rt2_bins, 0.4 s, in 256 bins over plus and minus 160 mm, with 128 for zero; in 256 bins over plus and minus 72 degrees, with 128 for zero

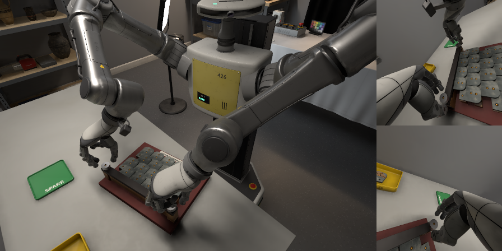R 605 -79 99, 0 0 -100, 74 -67 0, 35, tips 14 26 134, 26 76 136, 7 76 135, -11 44 71. L 581 179 99, -1 0 -100, -74 67 1, 34, tips 14 -26 134, 26 -76 136, 7 -76 135, -11 -43 71. Base. Camera 772 408 589, -58 -50 -64, -63 78 -4

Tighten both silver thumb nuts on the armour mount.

0 129 128 128 128 128 160 169 128 128 128 128 128 128 128 128 128 128 128 128 128 127 128 128 128 160 172 128 128 128 128 128 128 128 128 128 128 128 128 128 128 128
